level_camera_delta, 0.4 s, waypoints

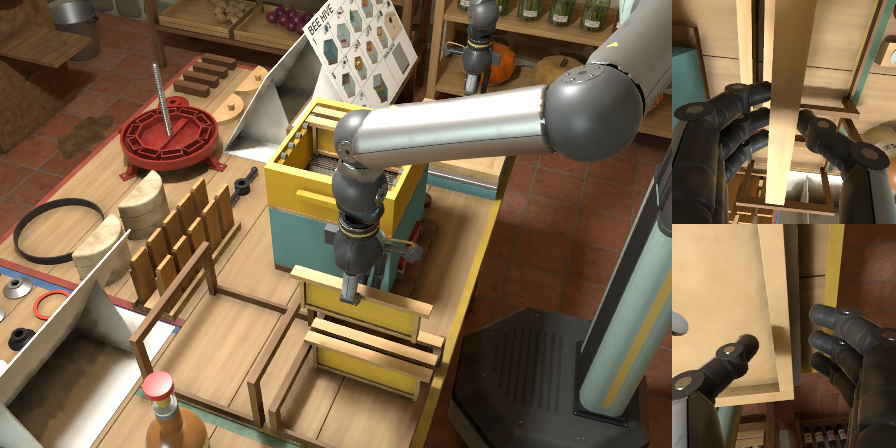R 359 968 1513, 3 100 5, 37 -6 93, 41, tips 0 -30 145, 23 29 146, 0 29 147, -23 29 147. L 33 819 704, 1 100 6, -36 6 -93, 16, tips 0 17 144, 23 -16 146, 0 -17 146, -23 -17 146. Base. Camera 1084, 0 69 72, 100 1 0

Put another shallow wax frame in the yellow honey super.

R500500500500500500501t500500500i500500500m500500500r500500500 L499412591500500499485t500480490i500512496m500513496r500511496 B500500500
